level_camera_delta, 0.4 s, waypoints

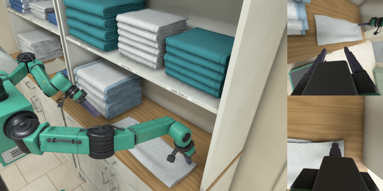R 203 787 671, 28 93 22, 63 -1 -78, 0. L -230 675 864, 67 72 -18, 46 -59 -66, 61. Camera 810, 0 55 84, 100 0 0

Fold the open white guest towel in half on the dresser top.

R499486498500500499530 L501500500
